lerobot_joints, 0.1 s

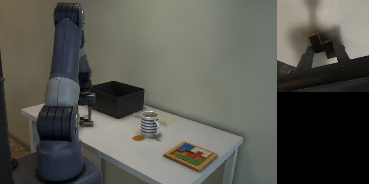R joints -41 35 97 0 48 -6, 371 275 32, 0 0 -100, 73 -68 0, 47. Torso joints 531. Base. Camera -377 -680 534, 74 61 -29, 65 -76 5
{"j1.pos": -41.4, "j2.pos": 34.8, "j3.pos": 97.1, "j4.pos": 0.1, "j5.pos": 47.9, "j6.pos": -5.6, "grip.pos": 42, "t1.pos": 530.8, "forward.pos": 0.0, "left.pos": 0.0, "turn_left.pos": 0.0}

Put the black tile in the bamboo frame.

{"j1.pos": -39.6, "j2.pos": 31.1, "j3.pos": 98.7, "j4.pos": 0.1, "j5.pos": 50.0, "j6.pos": -2.4, "grip.pos": 39, "t1.pos": 530.8, "forward.pos": 0.0, "left.pos": 0.1, "turn_left.pos": 0.0}
